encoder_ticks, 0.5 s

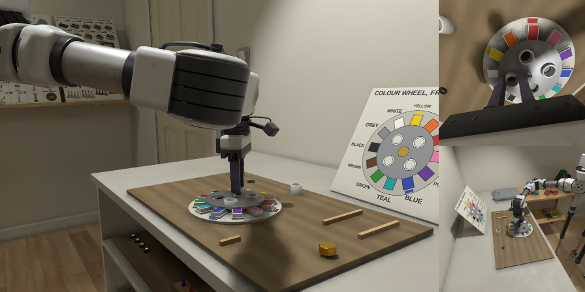R joints 52 78 -93 112 77 -92 104, 693 40 55, 0 0 -100, -69 -73 0, 27. Torso joints 652. Base. Camera 285 -664 273, 45 88 -15, 89 -46 -3
2641,2933,988,3325,2929,1006,3227,27,652,0,0,2048

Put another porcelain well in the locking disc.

2642,2928,982,3324,2923,1010,3225,42,652,0,0,2048
